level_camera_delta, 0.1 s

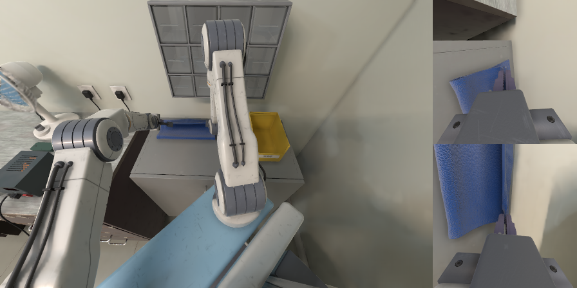R -26 554 611, -13 63 77, 7 -77 64, 3. L -311 553 617, -9 67 74, 5 -74 67, 3. Camera 607, 0 77 64, 100 0 0

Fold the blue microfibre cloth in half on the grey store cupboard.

R500501501500500500497 L501501501500500500497
